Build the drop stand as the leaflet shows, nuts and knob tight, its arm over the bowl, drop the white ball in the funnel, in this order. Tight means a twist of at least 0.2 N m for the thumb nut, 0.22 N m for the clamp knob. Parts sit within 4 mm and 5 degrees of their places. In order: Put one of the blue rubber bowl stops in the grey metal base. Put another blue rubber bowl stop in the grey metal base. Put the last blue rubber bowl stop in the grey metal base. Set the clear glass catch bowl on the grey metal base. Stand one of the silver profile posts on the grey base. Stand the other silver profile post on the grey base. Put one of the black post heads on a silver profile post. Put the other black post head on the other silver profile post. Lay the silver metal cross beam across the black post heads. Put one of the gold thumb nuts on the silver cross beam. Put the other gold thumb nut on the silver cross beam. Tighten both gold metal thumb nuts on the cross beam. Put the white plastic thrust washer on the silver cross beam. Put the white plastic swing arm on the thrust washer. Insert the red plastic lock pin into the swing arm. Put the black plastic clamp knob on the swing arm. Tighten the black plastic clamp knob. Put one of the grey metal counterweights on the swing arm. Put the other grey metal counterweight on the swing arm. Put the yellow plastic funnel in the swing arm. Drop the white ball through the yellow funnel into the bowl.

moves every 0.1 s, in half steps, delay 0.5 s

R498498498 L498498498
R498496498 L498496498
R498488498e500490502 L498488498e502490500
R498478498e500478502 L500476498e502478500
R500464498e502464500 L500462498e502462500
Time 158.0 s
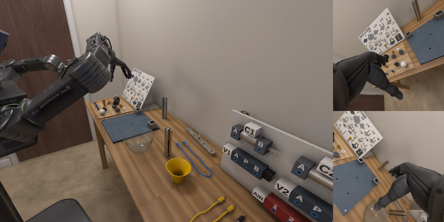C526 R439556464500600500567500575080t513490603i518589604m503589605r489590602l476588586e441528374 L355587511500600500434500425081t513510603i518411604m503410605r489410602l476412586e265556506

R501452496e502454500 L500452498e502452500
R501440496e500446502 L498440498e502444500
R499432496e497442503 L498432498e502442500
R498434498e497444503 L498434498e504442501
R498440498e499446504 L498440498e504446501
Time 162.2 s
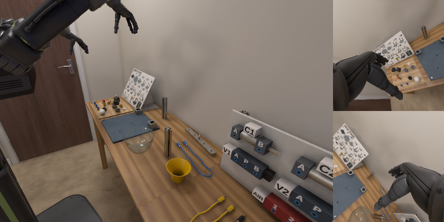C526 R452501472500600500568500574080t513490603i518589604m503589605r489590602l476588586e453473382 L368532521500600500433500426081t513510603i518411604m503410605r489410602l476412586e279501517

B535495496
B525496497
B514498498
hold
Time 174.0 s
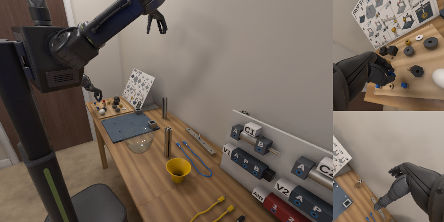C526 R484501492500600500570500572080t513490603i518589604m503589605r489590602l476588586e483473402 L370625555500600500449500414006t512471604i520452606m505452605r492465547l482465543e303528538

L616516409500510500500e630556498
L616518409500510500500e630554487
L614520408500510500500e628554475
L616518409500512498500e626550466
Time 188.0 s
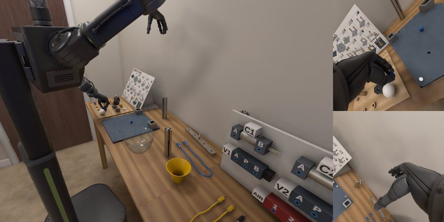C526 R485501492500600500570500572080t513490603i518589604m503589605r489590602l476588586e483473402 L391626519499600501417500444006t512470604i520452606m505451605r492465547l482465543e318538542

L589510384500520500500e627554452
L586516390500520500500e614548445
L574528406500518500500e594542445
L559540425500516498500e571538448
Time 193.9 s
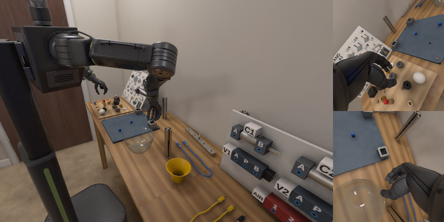C526 R478612454477588458542548577026t513520604i518558605m503558605r490559602l477561592e495521391 L378606546501600498401500485028t512481605i520440605m505440605r491466556l482467549e295521533

L444594570504508501500
Re498500500 L449604565503506503500e568526556
L457602558504506501500e566544545
L463594545e558558535
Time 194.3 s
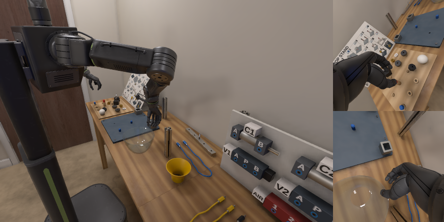C526 R478618452477587457541549577026t513520604i518558605m503558605r490559602l477561592e495525392 L362603561501600498401500490028t512481605i520440605m505440605r491466556l482467549e287520526

L476574527502504500500e541556519
L485552513e525546508
L493528505
hold
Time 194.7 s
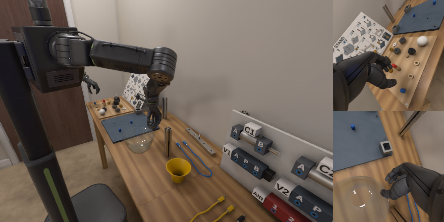C526 R478618452477587457541549577026t513520604i518558605m503558605r490559602l477561592e495525392 L353618573500600499400500494028t512481605i520440605m505440605r491466556l482467549e295521532

hold
L500500498
hold
hold
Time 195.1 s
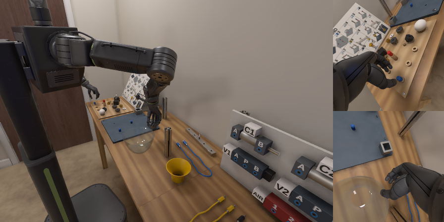C526 R478618452477587457541549577026t513520604i518558605m503558605r490559602l477561592e495525392 L349630578500600499400500497028t512481605i520440605m505440605r491466556l482467549e302530537

hold
hold
R501498496
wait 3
L499508496
R498500498 L497518493
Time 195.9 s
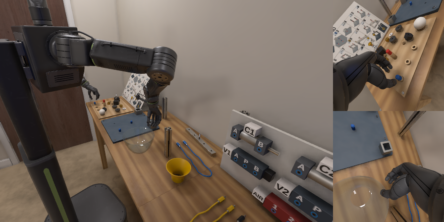C526 R478618452477587457541549577026t513520604i518558605m503558605r490559602l477561592e495525392 L349631578500600500400500497028t512481605i520440605m505440605r491466556l482467549e303532537

L497532493
L497540495
L497538497
L498528498
L498516498
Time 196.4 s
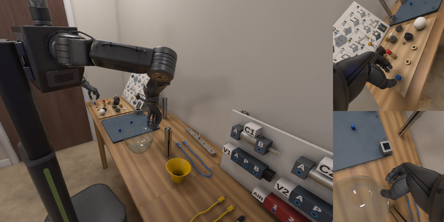C526 R478618452477587457541549577026t513520604i518558605m503558605r490559602l477561592e495525392 L349631578500600500400500497028t512481605i520440605m505440605r491466556l482467549e303532537

hold
hold
hold
hold
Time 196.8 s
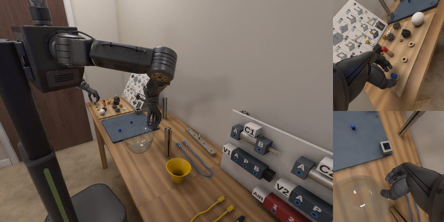C526 R478618452477587457541549577026t513520604i518558605m503558605r490559602l477561592e495525392 L348637578500600500400500497028t512481605i520440605m505440605r491466556l482467549e305537537

Lt500495500i500506500m500505500
hold
Lt500495500i500506500m500505500
Lt500496500i500506500m500505500
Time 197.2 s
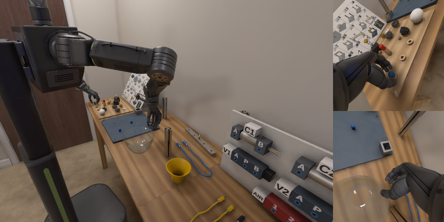C526 R478618452477587457541549577026t513520604i518558605m503558605r490559602l477561592e495525392 L348639578500600500400500497028t512481605i520440605m505440605r491466556l482467549e306539536

Lt500496500i500506500m500505500
Lt500496500i500506500m500505500
Lt500495500i500506500m500505500
Lt500495500i500506500m500505500
R499504496 Lt500497499i499502499m500501499
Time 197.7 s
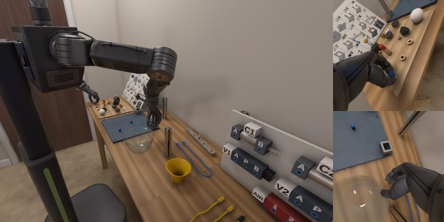C526 R478618452477587457541549577026t513520604i518558605m503558605r490559602l477561592e495525392 L348639578500600500400500497018t512476605i520447606m505445605r491466556l482467549e306539536

R497514493 Lt501493497i498504498m500502498r500500499
R496528491 L499494496t501488496i498505497m500504497r500500497l501500498
R493544486 L501482496t502487496m500505498
R489554483 L501472496
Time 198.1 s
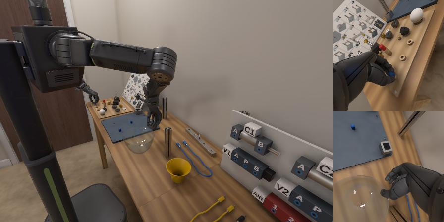C526 R478618452477587457541549577026t513520604i518558605m503558605r490559602l477561592e495525392 L348639578500600500400500497009t512473605i521453606m505451606r491466556l482467549e306539536

R488560481 L500468498t502489497i499506498r500500498l501500498e481486494
R488560481 L498472498m500506497r500500498
R490560481 L498482500r500500498l500500498
R491550484
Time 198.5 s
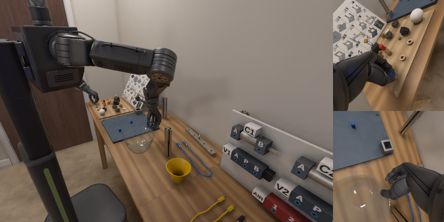C526 R478621451477587457541549577026t513520604i518558605m503558605r490559602l477561592e495526392 L348639578500600500400500497007t512471604i520453606m505451605r491466554l482467548e306539536

R492538488 Lt501489496r500500498l500500498
R495522493
hold
R498504498 Lr500499498l500499499
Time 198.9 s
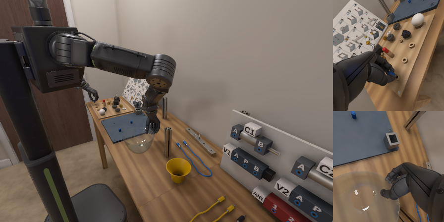C526 R476630448477587457541549577026t513520604i518558605m503558605r490559602l477561592e494531394 L348635577500600500400500497006t513471604i521453606m506451605r492466551l483467546e303536535

Re501496506
hold
hold
hold
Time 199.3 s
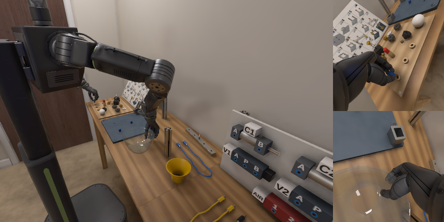C526 R475636447477587457541549577026t513520604i518558605m503558605r490559602l477561592e493536395 L348634578500600500400500497006t513471604i521453606m506451605r492466550l482467544e302536535

Rt500503500i500497500m500497500r500497500l500498500 L506484489
Rt500506500i500495500m500495500r500495500l500495500 L515464479
Ri500495500m500495500r500495500 L529434461
Rt500505500i500495500m500495500r500495500l500495500 L541408445
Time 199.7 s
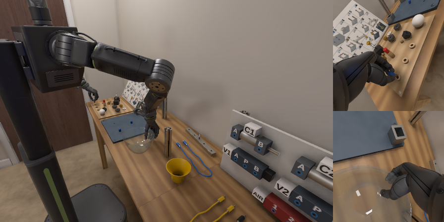C526 R475637447477587457541549577026t513520604i518558605m503558605r490559602l477561592e493535395 L348634578500600500400500497006t513471604i521453606m506451605r492466548l482466543e302535535

Rt500504500i500495500m500495500r500495500l500495500 L547388437
Rt500504500i500495500m500495500r500495500l500494500 L550380431
Rt500504500i500495500m500495500r500494500l500494500 L552378432
Rt500505500i500495500m500495500r500494500l500494500 L554378432
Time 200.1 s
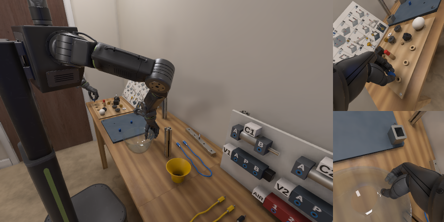C526 R475637447477587457541549577021t513522605i518556605m503556605r490557602l477559592e493535395 L349632577500600500400500497006t513471604i521453606m506451605r492466548l482466543e301534535

Rt500505500i500498500m500495500r500494500l500494500 L558390431
Rt500505500i500500499m500495500r500495500 L563410428
Rt500505500 L575454426
Rt501513495i499490497m500496498r500496500l500496500 L588496427
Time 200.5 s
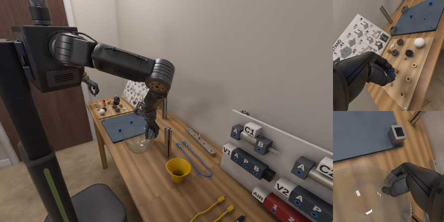C526 R475637447477587457541549577009t513528605i518550605m503550605r490550602l477552592e493535395 L356616568499600501400499496006t513471604i521453606m506451605r492466548l482466543e294522531

Rt503526486i499482493m501492495 L598536425
Rt505534477i498477489m501488492 L603558422
Rt505533478 L599570413
R498496498t505534478i501477489m500488493r500499499l501499500 L594574408
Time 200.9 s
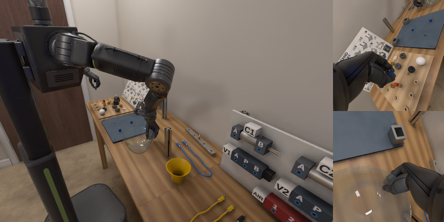C526 R475637447477587457541549577001t513533605i518548605m503545606r489543603l476544592e493535396 L366597555499600501400499496006t513471604i521453606m506451605r492466548l482466543e288514527

R498488498i499478489m499487493 L589574401
R497480497t504533479e501496488 L588574398
R498472500e501492484 L582572397
R498470500i499477488m503490495e500496482 L576572396
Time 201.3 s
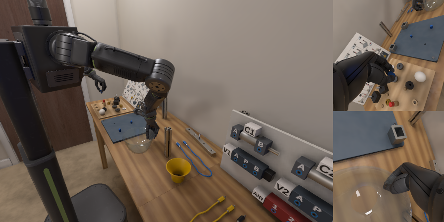C526 R475637447477587457541549577000t513536604i516546605m505545606r489540603l476541592e493535395 L382603543499600500400499497006t513471604i521453606m506451605r492466548l482466543e294521532

R498476500 L565572391
R498484500 L555572389
L545570395
L536564410
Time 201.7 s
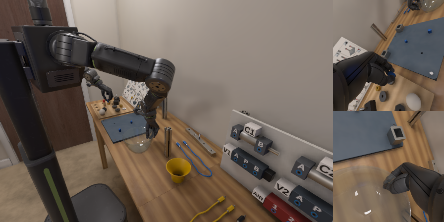C526 R475635447477588457541548577000t514536604i517546606m501543605r489539602l477540592e494535394 L397615528499600500400499497006t513471604i521453606m506451605r492466548l482466543e305537537

L524552436
Rt503533479m503490494 L513536460
L504520480
hold
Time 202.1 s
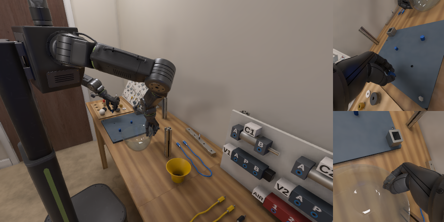C526 R475632447477588458541548577000t514536604i517546606m501542605r489539602l477540592e493534392 L408627510499600500400499497006t513471604i521453606m506451605r492466548l482466543e317555534

hold
hold
hold
hold
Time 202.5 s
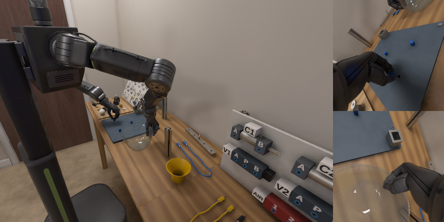C526 R475632447477588458541548577000t514536604i517546606m502543605r489539602l477540592e494534392 L412636500499600500400499497006t513471604i521453606m506451605r492466548l482466543e323567527

R496498499498500502500t502533479i499476487 L496498499
L496500501
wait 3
L497500497498500498500
L495504495497500495500
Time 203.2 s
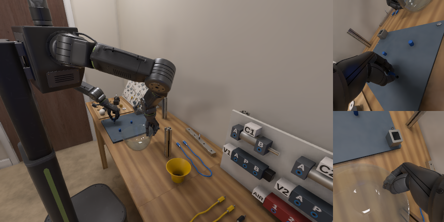C526 R475632447477588457541548577000t514536604i517546606m503543605r489539602l477540592e494534392 L412636499500600500400500497006t513471604i521453606m506451605r492466548l482466543e323568526

Rt501532479m501489493 L495508495495500493500
L495512497
L497514497497500495500
L496514499
L498514498
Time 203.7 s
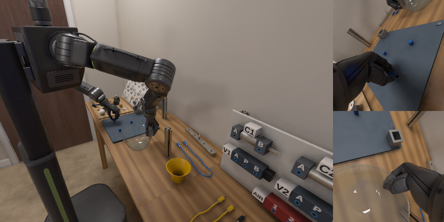C526 R475632447477587457541549577000t514536604i517546606m503543605r489539602l477540592e494534392 L412637500500600500400500497006t513471604i521453606m506451605r492466548l482466543e323568526

R498496500t500533479i498477488 L498516498
L497516497t502490497i498507497m499505498r500499499l500499499
L498514498
hold
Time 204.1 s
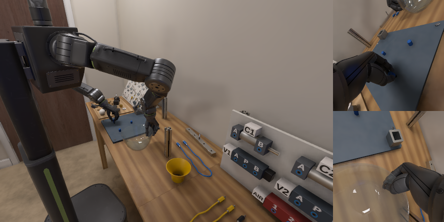C526 R475632447477587457541549577000t515535604i517546606m506544606r489539602l477540592e494534392 L411638499503600498400503497006t513471604i521453606m506451605r492466548l482466543e321568525

L497506497
L496502499
L496498499
L496494499
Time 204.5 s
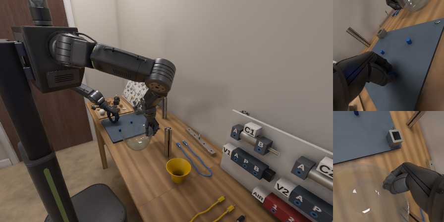C526 R475632447477587457541549577000t515535604i518546606m506544606r489539602l477540592e494534392 L411641499503600497400503497006t513471604i521454606m506451605r492465548l482465543e322569524

L496492499
hold
hold
hold
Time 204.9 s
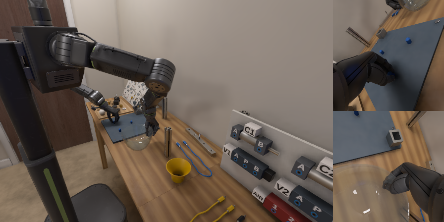C526 R475632447477587457541549577000t515535604i518546606m506544606r489539602l477540592e494534392 L411641499504600497400504497006t513471604i521454605m505451605r492465547l482465542e322569524

Ri497478489m498487492 L498494498t501495499i499503499m500503499
Lt500501500i500501500m500501500
Li500499500m500499500
Lt500501500i500498500m500498500
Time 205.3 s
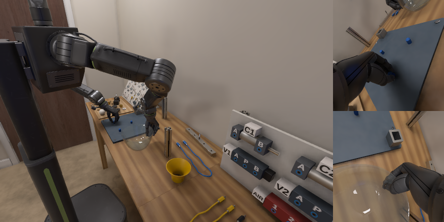C526 R475632447477587457541549577000t515535604i518546606m506544606r489539602l477540592e494534392 L411641499503600497400503497006t513470604i521453605m505451605r492465547l482465542e321569524

Lt500502500i500497500m500498500
Lt500503500i500497500m500498500
Lt500508500i500490500m500492500r500500502l500501503
Lt500513500i499485500m500487500r500501503
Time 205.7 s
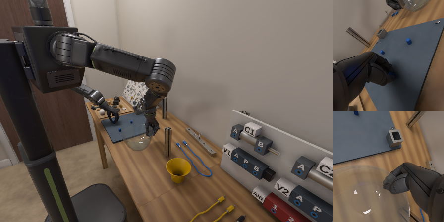C526 R475632447477587457541549577000t514536604i519546606m505544606r489539602l477540592e494534392 L411640499503600497400503497008t513472604i521453606m505450606r492465547l482465542e321569524

Lt500517500i499482500m500483500r500501506l501502505
Rt501532480i497478488 Lt500518500i499482500m500483500r500501505l500500503
Lt500512500l500500502
Lr500500502l500500501
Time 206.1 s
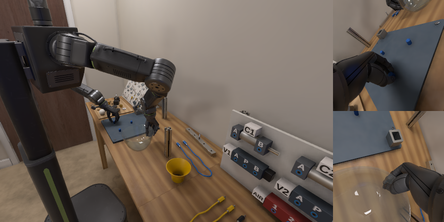C526 R475632447477587457541549577000t514536604i519546606m504544605r489539602l477540592e494534392 L411640499503600497400503497014t513474604i521449606m505447606r492465547l481465543e321569525

Lr500500502l500500501
Ll501501502
L496496499
L496488499
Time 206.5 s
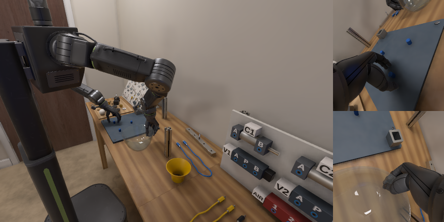C526 R475632447477587457541549577000t514535604i518546606m504544605r489539602l477540592e494534392 L411640499503600497400503497053t513493605i520428606m505427606r492466553l482466547e321569525

R494490507500502502500 L497472505
R488478518500506502500 L497452514
R473466541500516502500 L495432534
R452460569497524503500 L492418556500500502500
R436462597497532503500 L492416584
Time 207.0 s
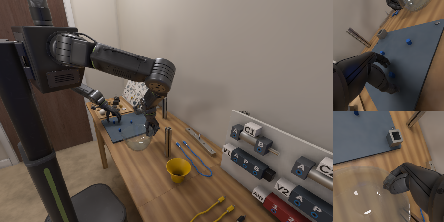C526 R475632447477587457541549577000t514535604i518546606m504544605r489539602l477540592e494534392 L411640499503600497400503497060t513497605i520424606m505424606r492466555l482467550e321569525

R426468613499534506500e492520603 L497424608
R422474620499536506500e486520612 L499436625502500500500
R420476622501536506500e477524616 L500446633
R420478622501536504500e469524614 L493452636502498500500
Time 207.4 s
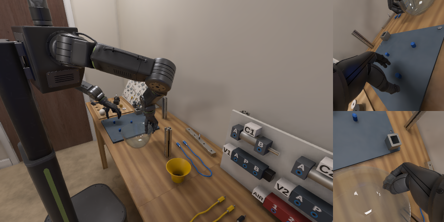C526 R474630449475587458543549576000t514535604i518546606m504544605r489539602l477540592e494534393 L411634501504600497400503497061t513497605i520424606m505424606r492466555l482467550e320566527

R417480619501536504500e459528612 L483450635
R421492610501536504500e453530604 L474448636502498502500
R432512596501534504500e449534591 L464446635
R452526571501526504500 L456446634
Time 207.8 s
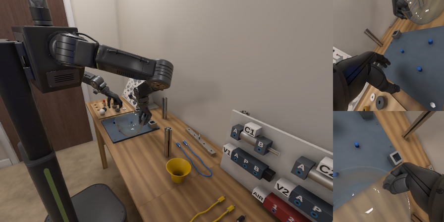C526 R463625467466586463555550566000t514535604i518546606m504544605r489539602l477540592e493537407 L410621516502600498400502497061t513497605i520424606m505424606r492466555l482467550e317554535

R472532543502516502500 L445448627
R487524520502508502500 L443460619502500500500
R497514503 L447480611
L455514603
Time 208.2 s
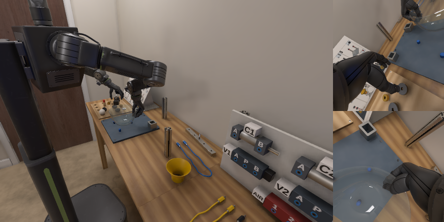C526 R448622489457586472568552552000t514535604i518546606m504544605r489539602l477540592e487541426 L408613542502600499400501496061t513497605i520424606m505424606r492466555l482467550e315542540

L463552594502500502500
L471580584
R500498498 L479592569
L485584548
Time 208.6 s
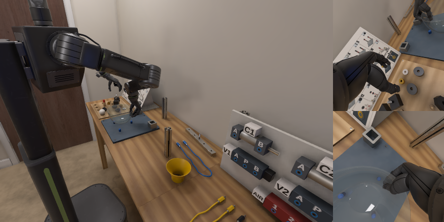C526 R443627497453585476572552545000t514536604i518546606m504544605r489539602l477540592e481546435 L399605563501600499400501496061t513497605i520424606m505424606r492466555l482467550e311534541

L492564527
L495540511
hold
hold
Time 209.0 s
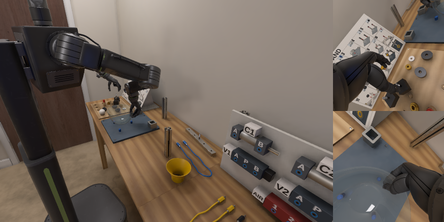C526 R443628497453585477572552546000t514536604i518546606m504544605r489539602l477540592e481547435 L394613579500600499400500496061t513497605i520424606m505424606r492466555l482467550e314537541

hold
Rt501531481m500486491 L501498496502500500500
L501498496
hold
